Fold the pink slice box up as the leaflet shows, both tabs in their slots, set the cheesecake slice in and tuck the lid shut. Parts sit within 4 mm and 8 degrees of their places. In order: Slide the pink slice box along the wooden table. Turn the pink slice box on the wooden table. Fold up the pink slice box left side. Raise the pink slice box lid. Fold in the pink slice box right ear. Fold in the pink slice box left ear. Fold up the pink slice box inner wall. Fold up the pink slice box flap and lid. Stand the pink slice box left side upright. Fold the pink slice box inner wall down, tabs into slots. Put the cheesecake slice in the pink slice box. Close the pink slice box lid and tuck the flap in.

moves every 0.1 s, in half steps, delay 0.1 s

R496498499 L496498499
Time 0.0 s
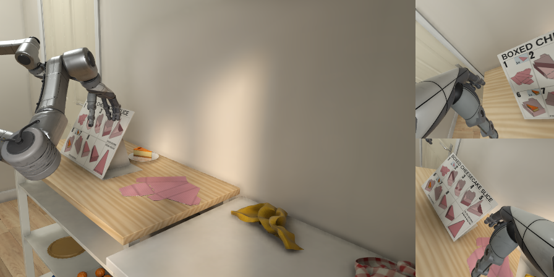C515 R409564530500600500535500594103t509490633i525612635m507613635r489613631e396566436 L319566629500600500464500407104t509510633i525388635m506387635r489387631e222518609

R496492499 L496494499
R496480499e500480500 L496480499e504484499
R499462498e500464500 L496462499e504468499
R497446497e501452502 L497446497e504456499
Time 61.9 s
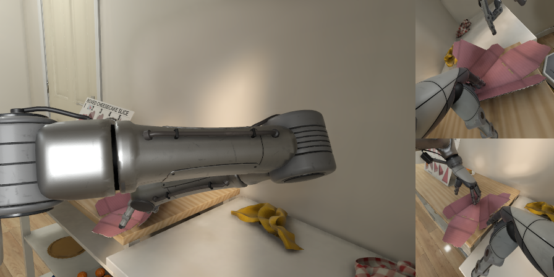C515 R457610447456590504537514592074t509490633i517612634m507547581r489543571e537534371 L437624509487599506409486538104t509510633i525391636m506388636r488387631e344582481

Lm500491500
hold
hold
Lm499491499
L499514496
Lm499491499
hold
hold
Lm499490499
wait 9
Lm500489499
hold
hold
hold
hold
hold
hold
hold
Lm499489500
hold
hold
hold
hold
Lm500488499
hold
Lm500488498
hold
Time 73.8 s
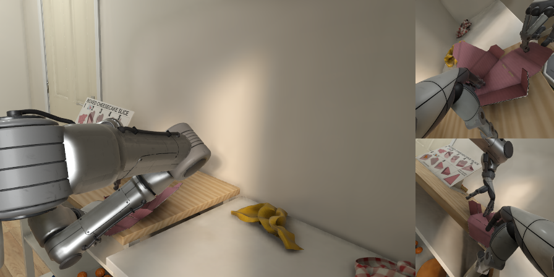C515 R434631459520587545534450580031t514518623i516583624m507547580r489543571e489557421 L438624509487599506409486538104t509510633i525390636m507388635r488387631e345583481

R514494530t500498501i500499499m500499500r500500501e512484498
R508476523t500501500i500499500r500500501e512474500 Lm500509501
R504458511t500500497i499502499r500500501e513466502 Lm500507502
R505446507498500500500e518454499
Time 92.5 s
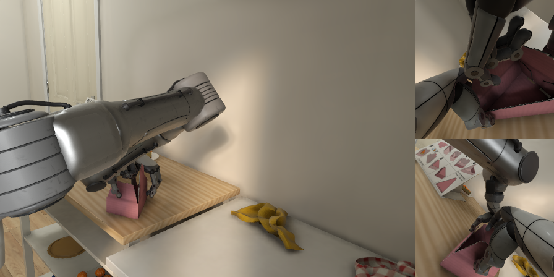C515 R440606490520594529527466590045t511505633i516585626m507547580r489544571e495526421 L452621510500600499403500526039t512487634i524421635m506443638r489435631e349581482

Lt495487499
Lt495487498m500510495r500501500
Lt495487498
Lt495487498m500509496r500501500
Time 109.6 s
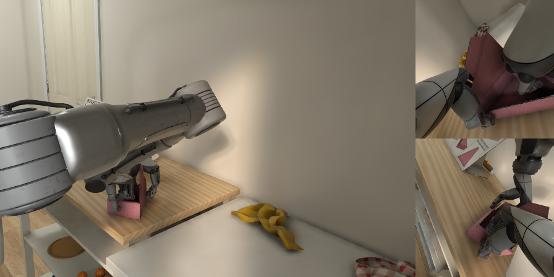C515 R439625481509599494526504597000t518539621i520559622m507549566r489547560e495530421 L452622510500600499403500525038t512487634i524421635m507444638r489439631e349580482

R499504496500500500500t500501500i500502500m500500501 Lt495487499
R499496494504498499500t500500499i500502500 Lt495487499
R499480492508498497500t499496500i499506501m500500503r500499501e502486498 Lt495487499
R498460490511498496500t498490500i498510501m500499506r500498505e500474498 Lt495488499
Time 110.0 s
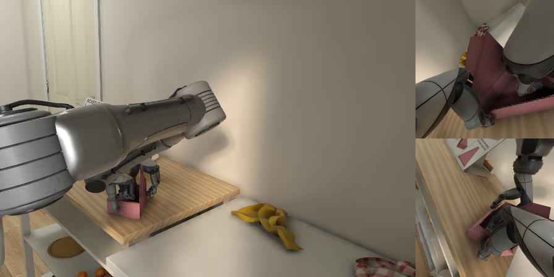C515 R438624481510599496525502597001t518538621i519562622m507549567r489546561e496529421 L452622510500600499403500525038t513486634i524421635m507444637r489439631e349581482

R498444488513498496500t498487501i498513501m500498509r500499506 Lt495488498
R500440488512498500500t498488501i498512501m500498508r500499506 Lt495488498
R501448473509498504500m500500506r500499506 Lt495488498
R503442459508498511500m500500504 Lt495488499
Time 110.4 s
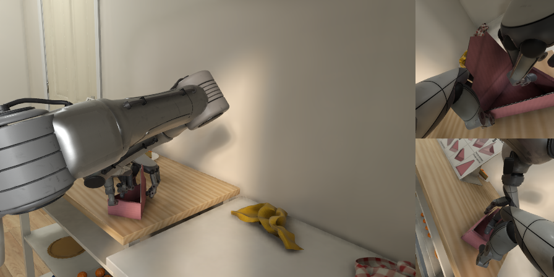C515 R438614479511599503523494597020t516525622i517576623m507546576r489545567e499523418 L452622509500600499403500525038t513486634i524421635m507444637r489439631e349580482

R501446451506498513500r500499503e541472466 Lt495488499
R500454453504500511500m500500502 Lt495488499
R498472468501500508500 Lt495488499
R497486484 Lt495488499
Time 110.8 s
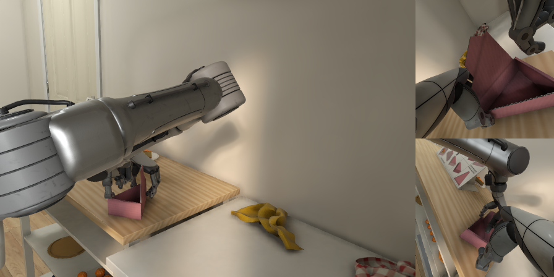C515 R438603470503600508523491597023t515523622i517578623m507547580r490543571e506518412 L452622509500600499403500525038t513486634i524421635m507444637r489439631e349581482

Lt495488498
Lt495488498
Lt495488498
Lt495489499
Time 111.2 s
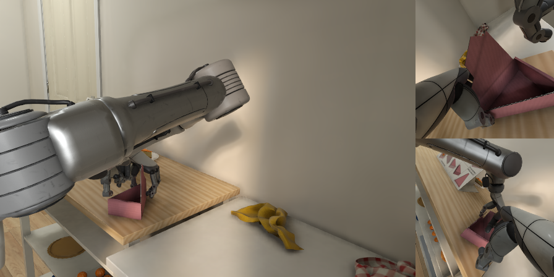C515 R438603470502600508523492597023t515523622i517578623m507547580r490543571e506518412 L452622510500600499403500525037t513486634i524421635m507444637r489439631e349581482

Ri500501501 Lt495489499
Rt499497503i499505505 Lt495489499
Rt497488510i498516511 Lt495488498
Rt495476511i499527510 Lt495488498
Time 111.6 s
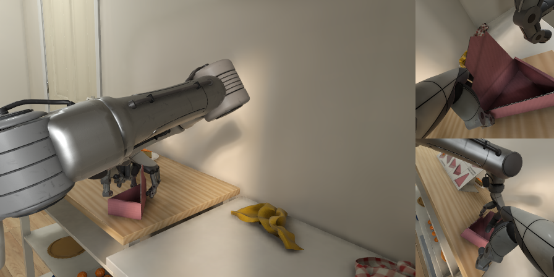C515 R438603470502600508523492597030t514519626i516585630m507547580r490543571e506518412 L452622510500600499403500525038t513486634i524421635m507444637r489439631e349581482

Rt495472507i501523506 Lt495488498
Ri502517500 Lt495489499
Ri501507499 Lt495489499
Rt499496499 Lt495489499
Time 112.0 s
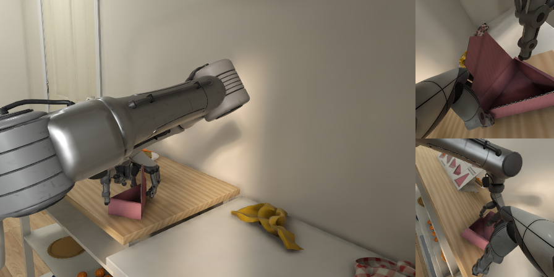C515 R438603470502600508523492597071t509492634i517612634m507547580r490543571e506518412 L452622510500600499403500525038t513486634i524421635m507444637r489439631e349581482

Lt495488499
R502492498t501503500i500498500 Lt496492499m500507497
R501470496t501507500i500495501 L499500496t499498500m500502499
R503442495500500502500t502510501i500492501 L499502496t500501500m500499500
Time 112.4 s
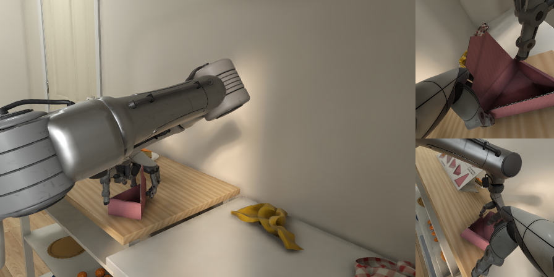C515 R438601470502600508523492597067t509494634i517609635m507547580r490543571e506516411 L452622510500600499403500525038t513486634i524421635m507444638r489439631e349581482

R511410494t502510500i500491500e513432469 Li500499500r500499500
R517394495501502504500t502510500i500490500e516418456 L501500496t500501500i500498500m500499500r500498500
R522396500501502506500t502510500i500490500e520426452 L502490498m500499500
R527414505501502508500t502510500i500490500e524446453 L503478504t500503500i500496500m499496500r500496500
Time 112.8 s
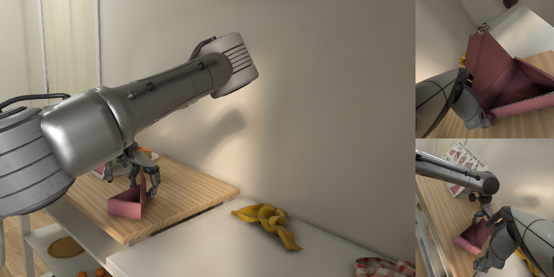C515 R441579470499600509524492597046t512508634i517595635m507547580r490543571e510502403 L452621509500600499403500525042t512488634i524419635m507442638r489438631e349581482

R534438510501502508500t501505500i500489500 L504450520t499504499i500493500m499492498r500491500
R539460513504504509500t501504500i500495500 L505432530t499506500i500490500m500488498r500490500
R548472518504504513500t501504500i500496500 L505430530t499506500i501488500m500485499r500486500
R559480522505504515500t500505500i500495500 L496444521t499508500i501488500m500483499r500482501
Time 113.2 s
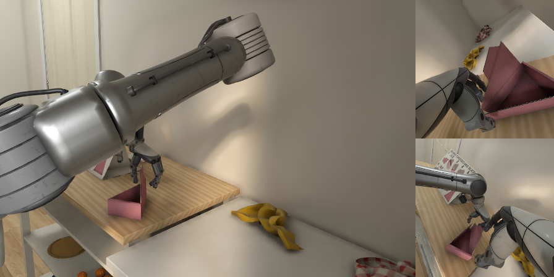C515 R448572473493599511527492596037t513514634i517588635m507547580r490543571e516498395 L453610515500600499403500525059t511494634i524409635m506430636r489427631e352574485

R566484527506506519500t501514499i501485499m500500497r500500498 L464460517t499509500i500489500m500481500r500478500
R567486532506508521500t500499500i499500500m500500501r500500501e539524456 L430472517t499506500m500482500r500482500
R564490539506508521500t500502500i500499500m500500501r500500501e532526464 L410484517t500502500i500498500m500485500
R557492544506506521500t499494500i499508500e526528477 L407490513t500498500i500501500
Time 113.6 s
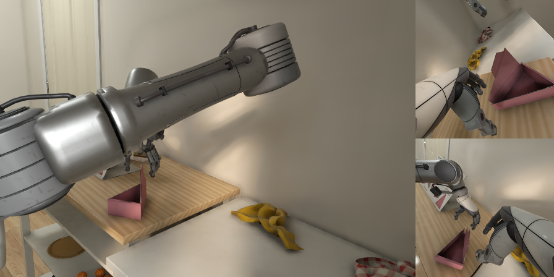C515 R462569481478596515533493594029t513519634i516582635m507547580r490543571e524502385 L439604519500600500403500525083t510501634i525399635m506405636r489403632e342571486

R544496553506506519500e515532495 L408498497t500497500i500502500
R532498561508506519500i500503500e504532513 L411502478500498500500t500497500i500503500m500499500
R521502569507506517500e493532528 L410510455498496500500t500497500i500503500
R518498578507506517500 L416510450498494502500t500497500i500503500
